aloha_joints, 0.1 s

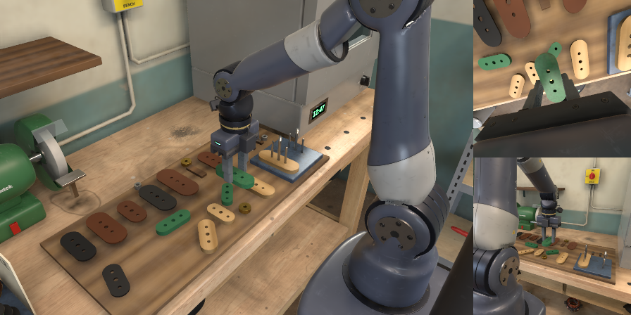R joints -3 21 102 0 57 3, 430 21 990, 0 1 -100, 0 -100 -1, 39. Torso joints 516. Base. Camera -35 562 1536, 53 -62 -58, -76 -65 0
[-0.051, 0.371, 1.773, 0.007, 0.998, 0.044, 0.36, 0.516, 0.000, 0.000, 0.000]

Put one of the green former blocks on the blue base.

[0.085, 0.359, 1.751, -0.003, 1.033, -0.087, 0.00, 0.516, 0.000, 0.000, 0.000]
